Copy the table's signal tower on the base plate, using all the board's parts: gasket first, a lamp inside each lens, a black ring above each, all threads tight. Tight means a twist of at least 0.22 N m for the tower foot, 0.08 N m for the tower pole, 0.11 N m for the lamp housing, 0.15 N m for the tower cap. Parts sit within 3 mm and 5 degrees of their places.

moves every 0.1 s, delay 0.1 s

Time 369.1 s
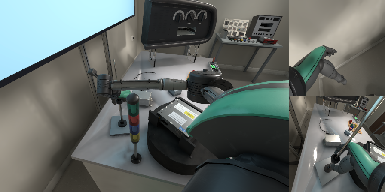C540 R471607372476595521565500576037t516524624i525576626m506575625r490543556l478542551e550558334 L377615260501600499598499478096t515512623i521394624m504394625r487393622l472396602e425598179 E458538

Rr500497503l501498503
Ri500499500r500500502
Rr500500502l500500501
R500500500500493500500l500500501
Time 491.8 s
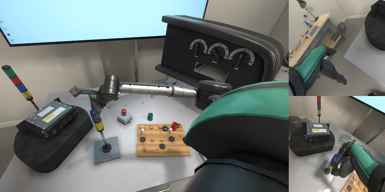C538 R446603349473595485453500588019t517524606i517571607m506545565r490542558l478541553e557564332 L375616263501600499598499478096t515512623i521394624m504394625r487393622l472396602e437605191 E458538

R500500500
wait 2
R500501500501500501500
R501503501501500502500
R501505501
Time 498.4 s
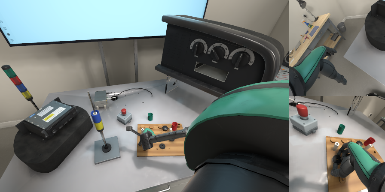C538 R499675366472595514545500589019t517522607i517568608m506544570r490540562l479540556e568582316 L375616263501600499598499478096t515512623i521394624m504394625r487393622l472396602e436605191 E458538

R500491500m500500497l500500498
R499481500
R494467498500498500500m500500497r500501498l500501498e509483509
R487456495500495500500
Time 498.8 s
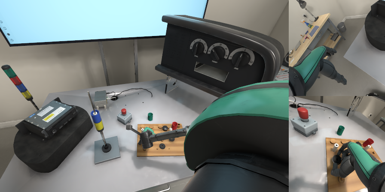C538 R499670366472595514545500589018t517523607i517568608m506544567r490540559l479540554e571578318 L375616263501600499598499478096t515512623i521394624m504394625r487393622l472396602e436605191 E458538

R479446494500491500500
R473441493500489500500m500501499r499502499
R471438494500487500500
R470438494499486500500
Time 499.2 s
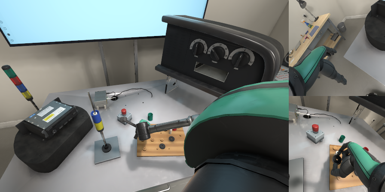C538 R490648363470595511533500594019t517523607i517568608m506544564r490542558l478541552e574570322 L375616263501600499598499478096t515512623i521394624m504394625r487393622l472396602e436605191 E458538

R471439495499485500500e500479512
R471438495500485500500
R472438495500484500500
R472437495500484500500
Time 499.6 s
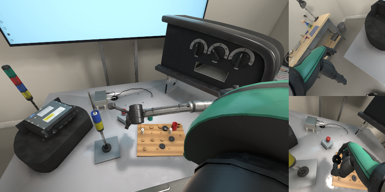C538 R478623360469595504513500599019t517523607i517568608m506545564r490542557l478541552e574562326 L375616263501600499598499478096t515512623i521394624m504394625r487393622l472396602e436605191 E458538

R472437495500484500500
R472437494500484500500
R472438494499485500500e484488512
R472438494499486501500e479490512
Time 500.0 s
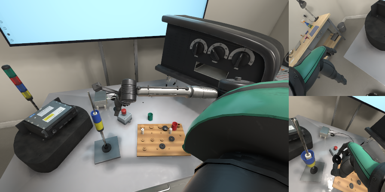C538 R467598357470595498491500600019t517523607i517568608m506545564r490542557l478541552e569558330 L375616263501600499598499478096t515512623i521394624m504394625r487393622l472396602e436605191 E458538

R472439492500486501500e475492512
R472444491500486500500e471493512
R475457492500490500500e471495510
R480471493500494500500
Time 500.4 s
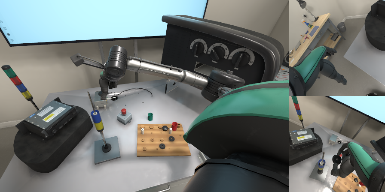C538 R456574354471595491472500596019t517523607i517568608m506545564r490542557l478541552e557555335 L375616263501600499598499478096t515512623i521394624m504394625r487393622l472396602e436605191 E458538

R489486495
R496495498
hold
hold
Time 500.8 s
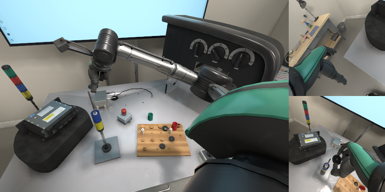C538 R452569352471595490469500595019t517523607i517568608m506545564r490542557l478541552e554555336 L375616263501600499598499478096t515512623i521394624m504394625r487393622l472396602e437605191 E458538

hold
hold
R494501497
R489503495
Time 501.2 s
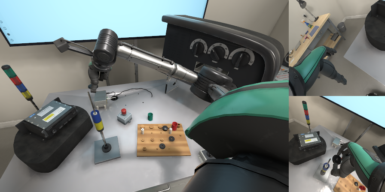C538 R451569352471595491469500595019t517523607i517568608m506545564r490542557l478541552e553555336 L375616263501600499598499478096t515512623i521394624m504394625r487393622l472396602e436605191 E458538

R487504493
R489504495
R493505498
R497507501
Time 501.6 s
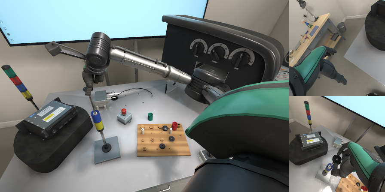C538 R447571350471595490469500595019t517523607i517568608m506545564r490542557l478541552e549557336 L375616263501600499598499478096t515512623i521394624m504394625r487393622l472396602e437605191 E458538

R500509502
R500511501
R499520500
R499531499
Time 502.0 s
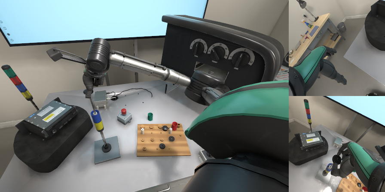C538 R446576350471595490469500595019t517523607i517568608m506545564r490542557l478541552e549558335 L375616263501600499598499478096t515512623i521394624m504394625r487393622l472396602e436605191 E458538

R499544499
R499552499
R500548500
R500537500e506508495
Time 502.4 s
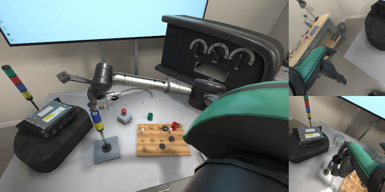C538 R446595350471595490469500595019t517523607i517568608m506545564r490542557l478541552e552565332 L375616263501600499598499478096t515512623i521394624m504394625r487393622l472396602e436605191 E458538

R500524500
R500515499
R500508499
hold
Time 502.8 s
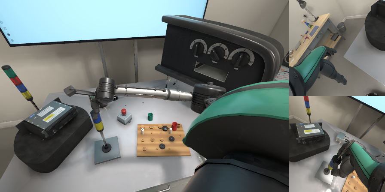C538 R446602350471595491469500595019t517523607i517568608m506545564r490542557l478541552e553566331 L375616263501600499598499478096t515512623i521394624m504394625r487393622l472396602e436605191 E458538

hold
Rt499501499i500497499
Rt499500500i500499500
R499500500t500499500i500501500
Rt500498500i500502500
Rt500497500i500503500
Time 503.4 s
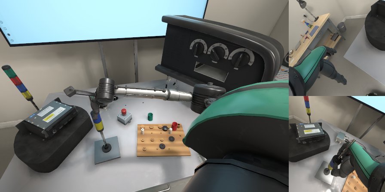C538 R446602350471595490469500595020t517522607i517569608m506545564r490542557l478541552e553566331 L375616263501600499598499478096t515512623i521394624m504394625r487393622l472396602e436605191 E458538

Rt500496500i500503500
Rt499491503i499509500m500499504r500499502l500499502
Rt499493502m500499507r500498504l500499504
Rt499497500i499505500m500499507r501497504l500499503
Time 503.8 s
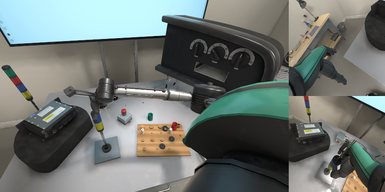C538 R446603350471595490469500595032t516514609i516578608m506544568r490541560l478540554e553567331 L375616263501600499598499478096t515512623i521394624m504394625r487393622l472396602e437605191 E458538

Rm500500505r500499505
Rt500501499m500500503r500500504l501500502
Rt500501500m500500502r500501503
hold
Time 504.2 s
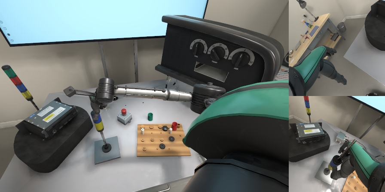C538 R446602350471595490469500595031t516515608i516579608m506543573r490540565l479540557e553566331 L375616263501600499598499478096t515512623i521394624m504394625r487393622l472396602e437605191 E458538

Rm500500501r500500501l500500502
R506498502
R516495505
R524499509500499500500
R526508511500497500500
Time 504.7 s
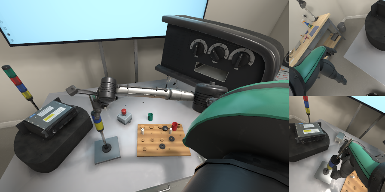C538 R450601352471595491469500595031t516515608i516579608m506543574r490540566l479540559e559564331 L375616263501600499598499478096t515512623i521394624m504394625r487393622l472396602e437605191 E458538

R529523514499495500500t501505499i501494500
R534537519499493500500t501510499i501490500
R539547522500491500500t500501500i500499499m500500499
R541550523500489501500t500500499i500498499m500501500l500499501
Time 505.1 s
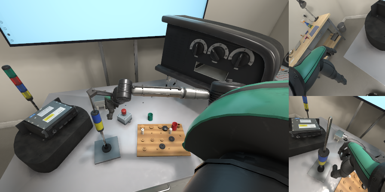C538 R462612358472595488461500592021t516521607i517572608m506543574r490540566l479540559e572561328 L375616263501600499598499478096t515512623i521394624m504394625r487393622l472396602e437605191 E458538

R541550523500488501500t500501500i500497500m500500501
R542549524500488500500t501503499m500500501
R542549524500488500500t500503500
R542547523500488500500t500501499i500499499
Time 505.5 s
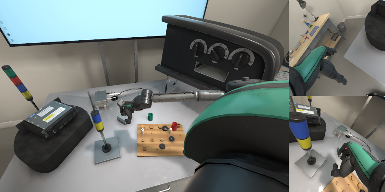C538 R479633368474595483446501584019t517522606i517570608m506543575r490540566l478539560e579558325 L375616263501600499598499478096t515512623i521394624m504394625r487393622l472396602e436605191 E458538

R540543522500490501500i500499500
R535537521501492501500i500499500
R532534519501493500500t500502500i500496499m500500498r500500499l501501498
R526531515501494500500i500500499m500500499r500500501l501500500
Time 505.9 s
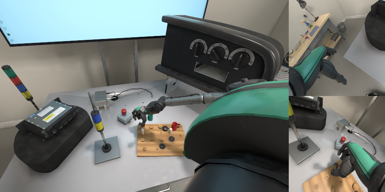C538 R494650376476595480435500576018t516523606i517568608m506544575r490540566l478539560e578561324 L375616263501600499598499478096t515512623i521394624m504394625r487393622l472396602e436605191 E458538

R520527511500496500500i500499499r500501500
R512518506i500502501m500500501r500500501l500500501
R505508502
R501501500
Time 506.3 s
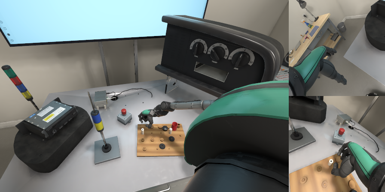C538 R501659380477595478432500573016t516525606i517568607m506543574r490540566l479539560e576567323 L375616263501600499598499478096t515512623i521394624m504394625r487393622l472396602e436605191 E458538

hold
hold
hold
R495506496
R491513492
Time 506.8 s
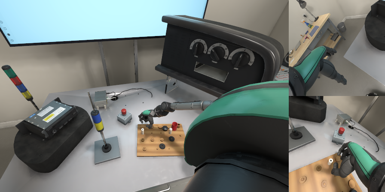C538 R501659380477595479432500573016t516525606i517569608m506543574r490540566l479539560e575567323 L375616263501600499598499478096t515512623i521394624m504394625r487393622l472396602e437605191 E458538

R490519491
R494520494
R497517496
R500512498
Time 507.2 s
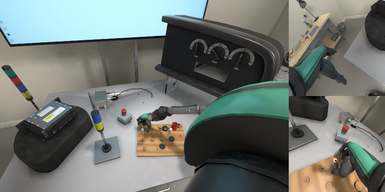C538 R498667377477595478432500573016t516525606i517569608m506543574r490540566l479539560e572573321 L375616263501600499598499478096t515512623i521394624m504394625r487393622l472396602e437605191 E458538

R501506500
hold
hold
R500500500t501502501i500497500
